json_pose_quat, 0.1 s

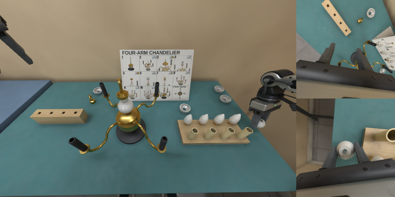R 357 -506 68, -36 -13 -92, -33 94 0, 44. L 364 352 355, 20 8 -98, 64 -77 7, 56. Base. Head 0 46. Camera 121 0 475, 70 0 -72, 0 -100 0
{"right": {"position": [0.357, -0.506, 0.068], "rotation": [0.192, 0.164, -0.967, 0.035], "gripper": 0.044}, "left": {"position": [0.364, 0.352, 0.355], "rotation": [0.004, -0.934, -0.342, -0.108], "gripper": 0.056}, "base": [0.000, 0.000, 0.000], "head": [-0.001, 0.800]}

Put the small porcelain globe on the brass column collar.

{"right": {"position": [0.357, -0.479, 0.118], "rotation": [0.197, 0.115, -0.973, 0.024], "gripper": 0.034}, "head": [0.001, 0.797]}
